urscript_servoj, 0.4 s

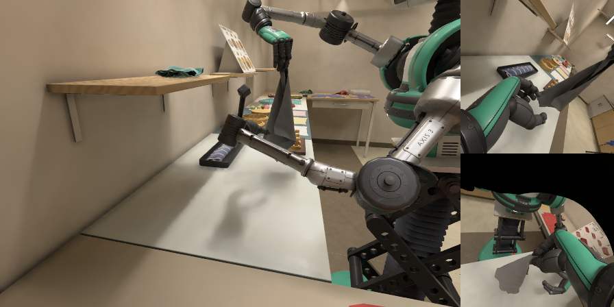R joints 125 9 -114 51 163 -115 -97, 444 -39 402, -15 -11 -98, -84 53 7, 0, tips 13 41 124, 20 49 125, 5 49 126, -12 47 122, -28 49 109. L joints 33 33 -17 87 108 -78 12, 478 102 210, -53 -79 -30, -84 54 6, 38, tips 15 -21 124, 21 -73 125, 4 -74 125, -13 -74 121, -27 -77 109. Torso joints 281. Base. Camera 288 868 406, 34 -88 -33, -93 -36 0
servoj([2.1792, 0.1514, -1.9856, 0.8849, 2.8404, -2.0105, -1.6845]) # right
rq_move(255) # right
set_thumb([0.013, 0.041, 0.124]) # right
set_index([0.020, 0.049, 0.125]) # right
set_middle([0.005, 0.049, 0.126]) # right
set_ring([-0.012, 0.047, 0.122]) # right
set_little([-0.028, 0.049, 0.109]) # right
servoj([0.5757, 0.5741, -0.2962, 1.5201, 1.8819, -1.3572, 0.2166]) # left
rq_move(154) # left
set_thumb([0.015, -0.021, 0.124]) # left
set_index([0.021, -0.073, 0.125]) # left
set_middle([0.004, -0.074, 0.125]) # left
set_ring([-0.013, -0.074, 0.121]) # left
set_little([-0.027, -0.077, 0.109]) # left
set_torso([0.281])
set_base([0.000, 0.000, 0.0000])

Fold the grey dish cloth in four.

rq_move(253) # right
set_thumb([0.017, 0.062, 0.116]) # right
set_index([0.019, 0.037, 0.120]) # right
set_middle([0.005, 0.042, 0.122]) # right
servoj([0.5584, 0.5431, -0.3548, 1.6266, 1.8054, -1.2703, 0.3383]) # left
rq_move(153) # left
set_thumb([0.015, -0.020, 0.124]) # left
set_index([0.021, -0.074, 0.125]) # left
set_middle([0.004, -0.073, 0.125]) # left
set_little([-0.027, -0.076, 0.109]) # left
